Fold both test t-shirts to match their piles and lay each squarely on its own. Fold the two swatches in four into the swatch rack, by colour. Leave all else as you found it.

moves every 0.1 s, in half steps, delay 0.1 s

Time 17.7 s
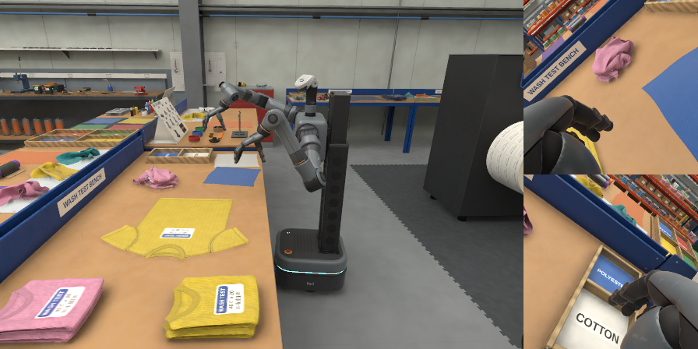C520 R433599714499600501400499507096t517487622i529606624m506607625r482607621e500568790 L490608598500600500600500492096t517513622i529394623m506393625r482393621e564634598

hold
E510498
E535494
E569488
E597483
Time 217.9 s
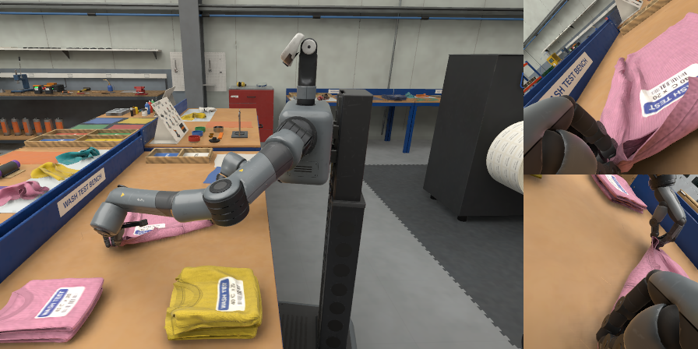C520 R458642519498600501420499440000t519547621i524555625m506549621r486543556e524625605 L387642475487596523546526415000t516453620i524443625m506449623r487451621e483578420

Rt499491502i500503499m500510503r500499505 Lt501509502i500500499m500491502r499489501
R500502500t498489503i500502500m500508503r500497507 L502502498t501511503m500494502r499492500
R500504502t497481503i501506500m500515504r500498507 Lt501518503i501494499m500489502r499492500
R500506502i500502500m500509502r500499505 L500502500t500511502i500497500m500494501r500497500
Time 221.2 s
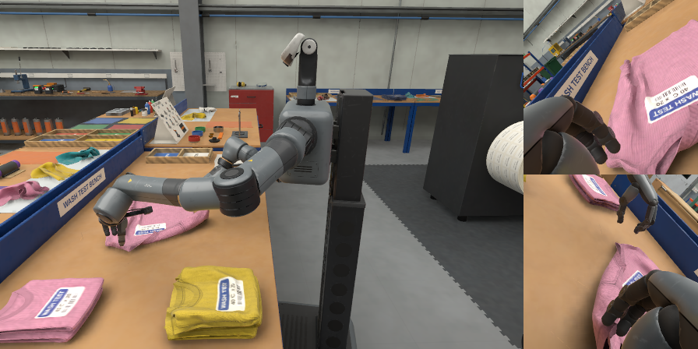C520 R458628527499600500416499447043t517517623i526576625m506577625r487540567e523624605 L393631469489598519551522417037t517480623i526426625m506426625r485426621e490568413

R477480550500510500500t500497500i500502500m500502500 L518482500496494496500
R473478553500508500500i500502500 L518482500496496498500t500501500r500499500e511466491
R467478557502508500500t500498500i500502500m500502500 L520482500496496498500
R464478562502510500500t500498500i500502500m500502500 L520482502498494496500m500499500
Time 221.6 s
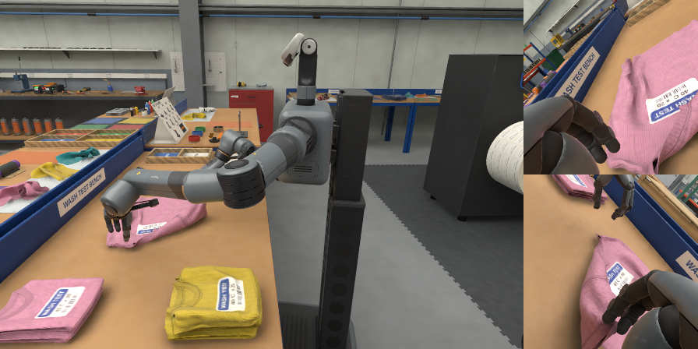C520 R453623538499600500412499452048t517515623i526579625m506579625r487540567e523623608 L397627469490598515555518419038t517481623i526426625m506426625r485426621e493562410

R462480568500510500500t500498500i500502500m500502500 L522486502498494496500
R461480572500510502500t500498500i500502500m500502500 L520484502496494498500
R457480577500510502500t500497500i500502500m500502500 L522484502496494496500
R453480579500508500500i500502500 L524482502498494496500t500501500i500499500
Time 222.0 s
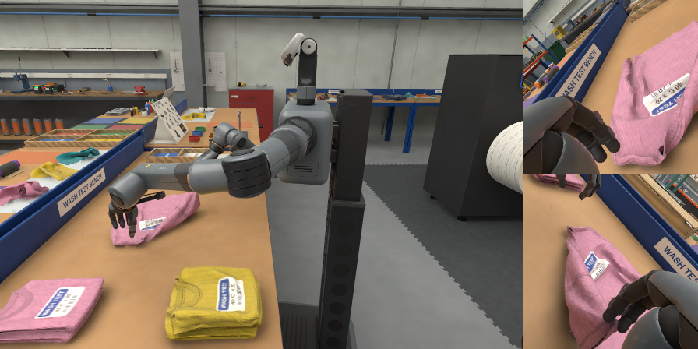C520 R444619552499600500409499459052t517513623i527581625m506581625r487540567e522621612 L401624469491599512559515421039t517481623i526425625m506425625r485425621e496556409

R451482579500508500500t500497500i500503500m500502500 L524482502498494498500
R449482579502510500500 L524482502496494498500r500499500
R446482584502510500500t500498500i500502500m500503500 L526482501496494496500
R444484588500510502500t500498500i500502500 L528482503496496496500
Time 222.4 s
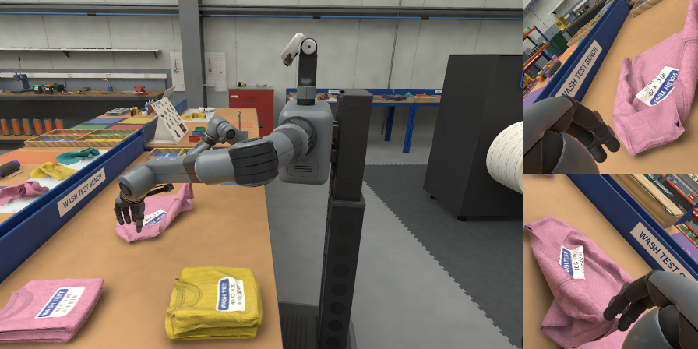C520 R434615570499600501406500465058t517509623i527584625m506584625r487540567e519618617 L407620469492599509563512423040t516482623i526425625m506425625r485425621e500549408

R453486575500508502500 L524484504498496498500
R469490553 L516490502498496498500
R485494528 L508496501
R495498509500502500500 L504500500
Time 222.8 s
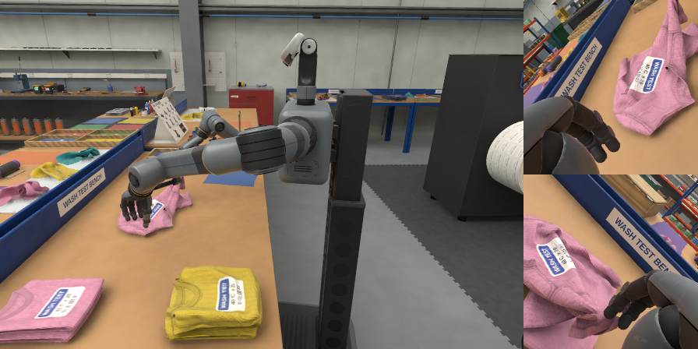C520 R424612585499600501405499470061t517508623i527586625m506586625r487540567e515615620 L412616470494600507566509425040t516482623i526425625m506425625r485424621e504543407

hold
hold
hold
hold
hold
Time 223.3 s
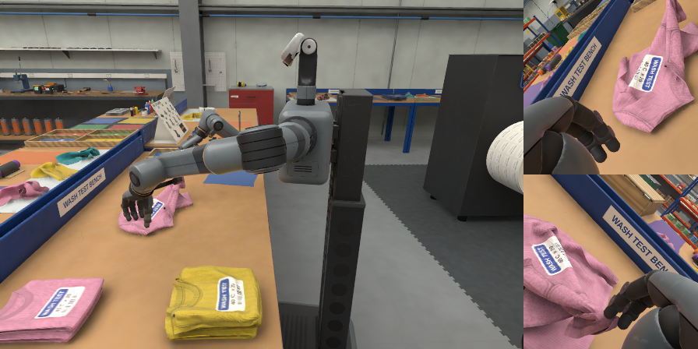C520 R423611587499600501404499470061t517508623i527586625m506586625r487540567e515614621 L412616470494600507566509425040t516482623i526425625m506425625r485424621e504543407

hold
Rt500499500i500502500
Rt500494501i501507501m500504500r500499506
Rt500487500i501512500m500511500r500505529
Rt500483499i502516499m500517500r498533551
Rt501486498i501510499m500516500r495562545
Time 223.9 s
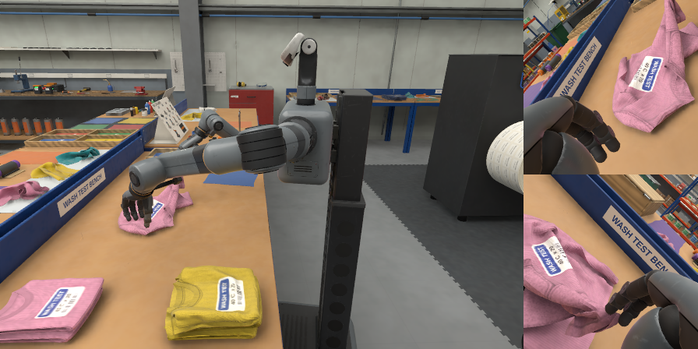C520 R423612586499600501404499470080t516498624i528596625m506594625r487540587e515614621 L412616470494600507566509425040t516482623i526425625m506425625r485424621e504543407

Ri501507498m500510499r495559522
Rt500497499r497530503
Rr499513498
Rr499506499
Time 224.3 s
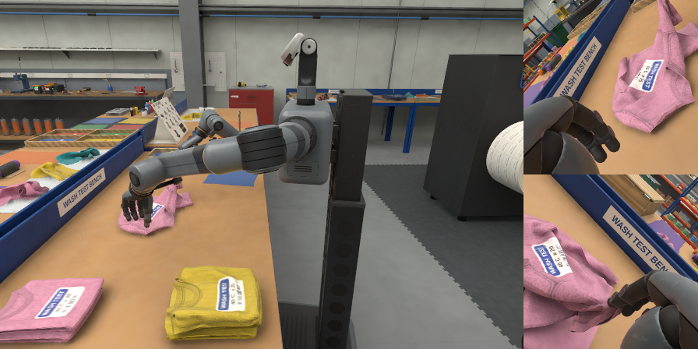C520 R423612586499600501404499470096t517488622i529602625m506606624r483601622e515614621 L412616470494600507566509425040t516482623i526425625m506425625r485424621e504543407

hold
hold
hold
hold
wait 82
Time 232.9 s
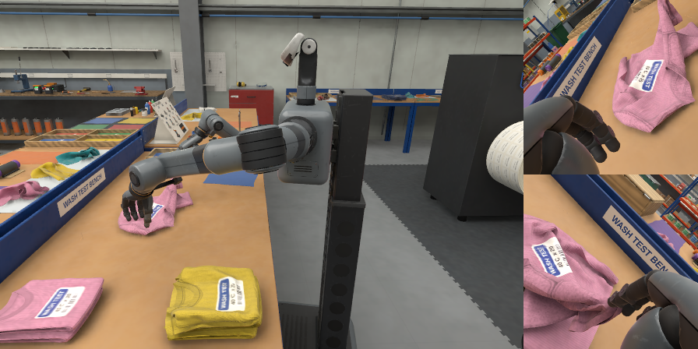C520 R423612586499600501404499470096t517487622i529604624m506607624r482606621e515614621 L412616470494600507566509425040t516482623i526425625m506425625r485424621e504543407

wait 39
L500500522500498500500m500499500
L498500546500494498500t500501500i500499500r500499500
L499500570498490498500
L503498588498488498500m500499500
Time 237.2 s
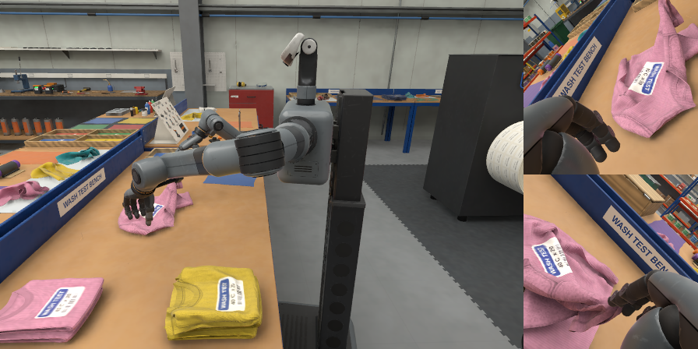C520 R423611586499600501404499470096t517487622i529605624m506607624r482606621e515614621 L412617474495600507568508427041t516482623i526424625m506424625r485424621e502546407

L503498592498486498500
L501500588498486498500t500501500i500499500
L500502582498486498500
L498500581500488498500m500499500r500499500
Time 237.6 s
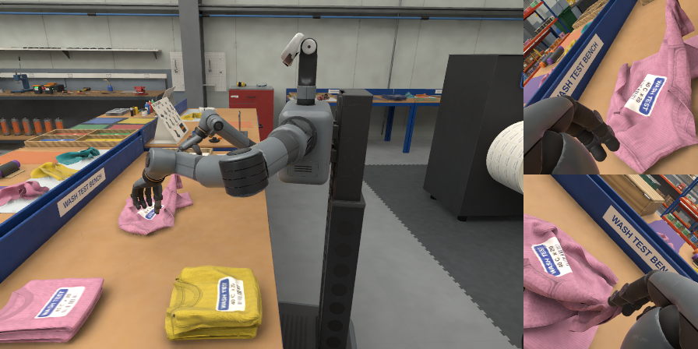C520 R423611586499600501404499470096t517487622i529605624m506607624r482606621e515614621 L413616493496600504575505434043t516483623i526424625m506423625r485423621e493558410

L497500577500488498500
L499500574498486498500t500501500i500499500
L499500572498486498500
L499500568498486498500t501501500m500499500r500499500e451530551
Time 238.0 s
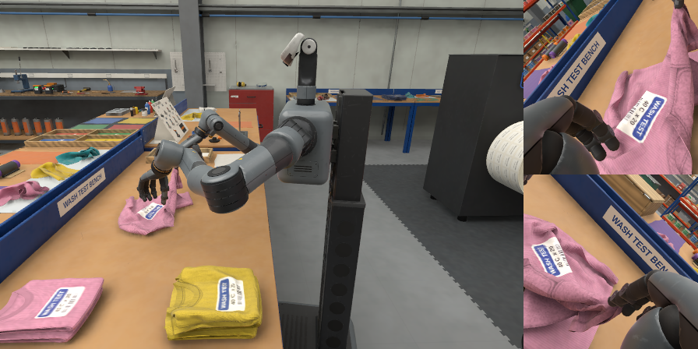C520 R423611586499600501404499470096t517487622i529605624m506607624r482606621e515614621 L412617512498600502582503443044t516484623i526423625m506422625r485422621e479573421

L498500564498488498500
L498500562498488498500t500501500
L498504559498486498500
L497506557500484500500t499500500m500501499
